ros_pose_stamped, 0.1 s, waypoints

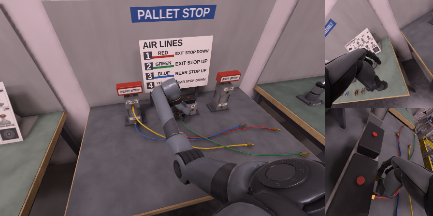R 577 -383 41, 16 21 -96, -53 -80 -27, 0, tips 15 37 106, 25 56 109, 6 44 65, -13 42 58. L 437 373 289, 0 0 -100, -100 -1 0, 38, tips 17 -9 123, 27 -84 125, 6 -44 75, -13 -40 67. Base. Head -28 42. Camera 122 -39 619, 66 -35 -67, -47 -88 0
right_pose: {position: {x: 0.5765, y: -0.3835, z: 0.0412}, orientation: {x: -0.948, y: 0.287, z: -0.047, w: 0.126}}
right_gripper: {position: 0.0000}
right_thumb: {thumb_x: 0.0147, thumb_y: 0.0373, thumb_z: 0.1060}
right_index: {index_x: 0.0248, index_y: 0.0561, index_z: 0.1086}
right_middle: {middle_x: 0.0056, middle_y: 0.0437, middle_z: 0.0650}
right_ring: {ring_x: -0.0134, ring_y: 0.0418, ring_z: 0.0575}
left_pose: {position: {x: 0.4375, y: 0.3730, z: 0.2890}, orientation: {x: -0.709, y: 0.705, z: 0.000, w: 0.001}}
left_gripper: {position: 0.0382}
left_thumb: {thumb_x: 0.0166, thumb_y: -0.0092, thumb_z: 0.1234}
left_index: {index_x: 0.0269, index_y: -0.0838, index_z: 0.1249}
left_middle: {middle_x: 0.0056, middle_y: -0.0440, middle_z: 0.0746}
left_ring: {ring_x: -0.0131, ring_y: -0.0405, ring_z: 0.0666}
base: {forward: 0.0000, left: 0.0000, turn_left: 0.000}
head: {pan: -0.489, tilt: 0.732}

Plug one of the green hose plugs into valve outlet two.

right_pose: {position: {x: 0.5843, y: -0.3831, z: 0.0421}, orientation: {x: -0.950, y: 0.282, z: -0.051, w: 0.124}}
right_gripper: {position: 0.0001}
right_thumb: {thumb_x: 0.0195, thumb_y: 0.0498, thumb_z: 0.1000}
right_index: {index_x: 0.0237, index_y: 0.0422, index_z: 0.1000}
right_middle: {middle_x: 0.0056, middle_y: 0.0437, middle_z: 0.0648}
right_ring: {ring_x: -0.0133, ring_y: 0.0418, ring_z: 0.0574}
left_pose: {position: {x: 0.4391, y: 0.3738, z: 0.2880}, orientation: {x: -0.709, y: 0.705, z: 0.003, w: 0.004}}
left_gripper: {position: 0.0383}
left_thumb: {thumb_x: 0.0168, thumb_y: -0.0091, thumb_z: 0.1234}
left_index: {index_x: 0.0273, index_y: -0.0839, index_z: 0.1249}
left_ring: {ring_x: -0.0135, ring_y: -0.0404, ring_z: 0.0662}
base: {forward: 0.0001, left: 0.0000, turn_left: 0.001}
head: {pan: -0.475, tilt: 0.735}
